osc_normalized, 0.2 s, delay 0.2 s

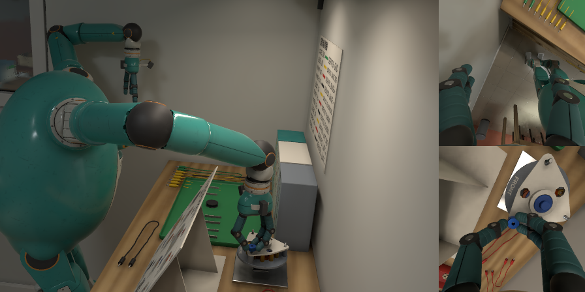R 406 -467 107, 0 0 -100, 100 10 0, 12, tips 0 -15 144, 12 14 146, -12 15 146. L 253 375 298, 0 0 -100, 0 -100 0, 126, tips 0 75 145, 12 -74 147, -12 -74 147. Base. Camera -51 -1385 691, 34 89 -31, 94 -34 7

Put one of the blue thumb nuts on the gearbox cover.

[-0.002, 0.003, 0.000, 0.000, 0.000, 0.000, 1.00, 0.000, 0.000, 0.000, 0.000, 0.000, 0.000, 0.000, 0.000, 0.000, 0.000, 0.000, 0.000, 0.000, 0.000, 0.000, -1.00, 0.000, 0.000, 0.000, 0.000, 0.000, 0.000, 0.000, 0.000, 0.000, 0.000, 0.000, 0.000]
